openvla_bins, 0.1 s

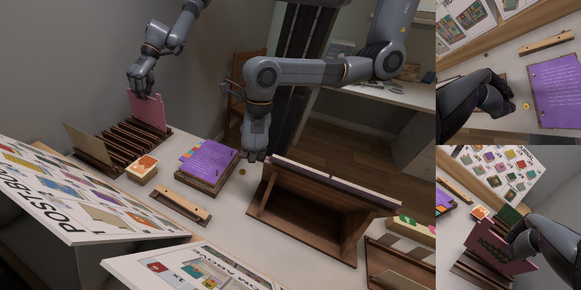R -267 -181 713, -11 81 58, -46 47 -75, 0, tips 17 39 123, 24 54 124, 6 53 125, -13 41 58. L 84 15 578, 2 42 91, 3 -91 42, 10, tips 17 -33 124, 25 -60 124, 6 -61 125, -14 -61 121. Base. Camera 513, 8 -77 -64

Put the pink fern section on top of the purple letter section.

145 130 118 128 128 128 0 128 128 128 128 128 128 128 128 128 128 128 128 128 128 128 128 128 128 28 128 128 128 128 128 128 128 128 128 128 128 128 128 128 128
